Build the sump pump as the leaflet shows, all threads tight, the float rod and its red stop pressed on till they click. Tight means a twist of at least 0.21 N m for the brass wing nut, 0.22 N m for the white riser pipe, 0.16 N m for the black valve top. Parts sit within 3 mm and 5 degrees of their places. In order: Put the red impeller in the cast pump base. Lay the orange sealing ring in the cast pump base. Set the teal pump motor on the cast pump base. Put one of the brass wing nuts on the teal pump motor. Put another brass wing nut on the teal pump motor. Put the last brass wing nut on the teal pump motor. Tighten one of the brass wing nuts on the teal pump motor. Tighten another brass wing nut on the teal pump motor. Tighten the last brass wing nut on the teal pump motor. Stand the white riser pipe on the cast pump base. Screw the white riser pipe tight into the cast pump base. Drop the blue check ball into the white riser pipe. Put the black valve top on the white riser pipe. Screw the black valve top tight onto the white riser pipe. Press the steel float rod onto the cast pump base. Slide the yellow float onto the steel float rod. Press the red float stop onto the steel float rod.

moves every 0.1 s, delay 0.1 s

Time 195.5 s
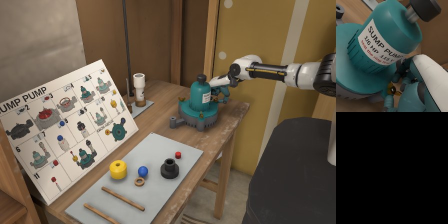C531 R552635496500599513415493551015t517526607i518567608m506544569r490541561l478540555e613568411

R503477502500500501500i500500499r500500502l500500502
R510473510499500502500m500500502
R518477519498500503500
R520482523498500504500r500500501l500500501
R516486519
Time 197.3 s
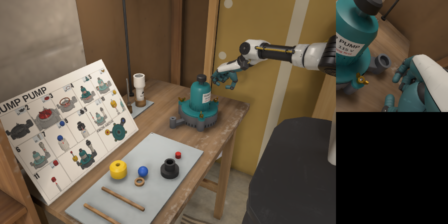C531 R560624505494599511415490552013t517528606i518567607m506544574r490541566l478539560e617558418

Rt504501501i499503502m500500501
Rt525514503i499521509m499499515r500499507l500500501
Rt542532495i500546507m497529545r499507532l500500516
Rt542548482i506562492m497582543r494547553l493522540
Rt520555470i510551481m499600511r494592531l483565535
Rt495547469m501572484r494588499l479578507
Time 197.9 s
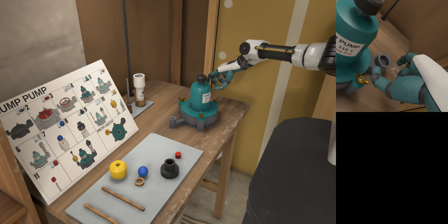C531 R560624505494599511415490552032t567567598i520626611m503600627r488568616l476550593e617558418

Rt487528481i505509491m501528483l488556485
Rt493509493i500499501m500505495l498521486
Rt498493506i494477519m500479512r500495504l501503497
Rt495478514i491445530m500432515r502457517l502480512
Rt484465513i492420521m501406481r505414498l511439511
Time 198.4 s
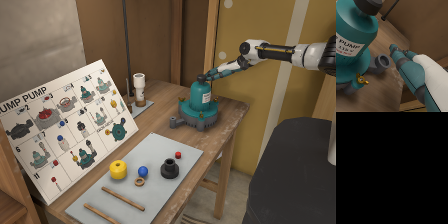C531 R560624505494599511415490552017t558598579i522628612m504632618r483633609l460619590e617558418

Rt472458503i497436507m502427454r506417459l517424481
Rt472464497m502469455r505453451l514447460
Rt482478494r502489470l509483464
Rt491492495
Rt496497496i500497499r500500494l500500495
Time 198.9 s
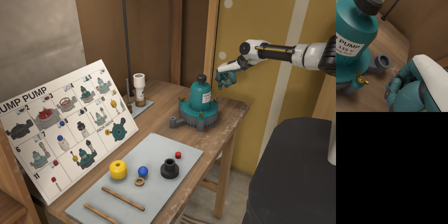C531 R560624505494599511415490552000t525547584i517554626m506543575r490540571l478539563e617558418

R498498497499499502500t498498498i500497499l500500498
R497497494498499506500t498498499i501496499
R495497491495498511500
R494497488494498514500
R492496489494498514500
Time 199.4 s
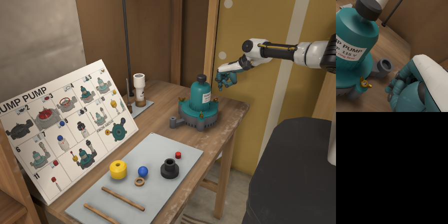C531 R558624503484599506415484551000t521545580i518549625m506543574r490540566l478539560e618557419

R494497490494498512500
R495497493496498509500
R497497495
hold
hold
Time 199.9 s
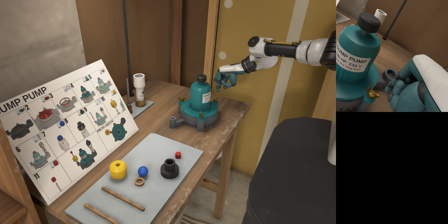C531 R555623500469595499417474550000t521545580i518548625m506543574r490540566l478539560e618555420

hold
hold
hold
R499498498
hold
R499497498
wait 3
R491506496499500500500
R484513495499501500500
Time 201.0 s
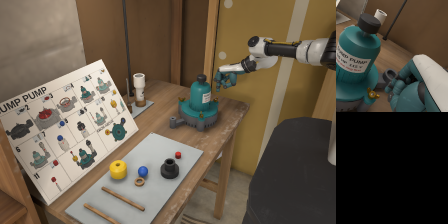C531 R555623500470595499417474550000t521545580i518548625m506543574r490540566l478539560e618555420

R484518495
R494516497
R506510498
R514503498
R518498496
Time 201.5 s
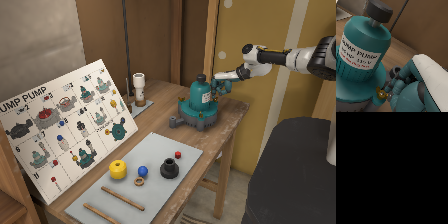C531 R552631499469595498418475551000t521545580i518548625m506543574r490540566l478539560e611560419

R515497491
R510497487i500497499
R503498483
R496498482i500495498
R489498483i500494498
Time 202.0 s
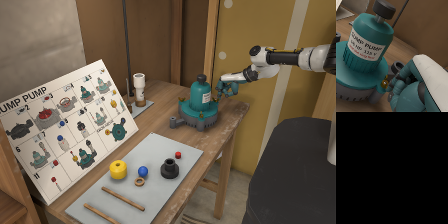C531 R557631495470595499418474551000t521545580i517551626m506543574r490540566l478539560e620558418

R484498488
R481498493i500498499
R481498499i500499500
R483498505i499503501
R489498512i499505502
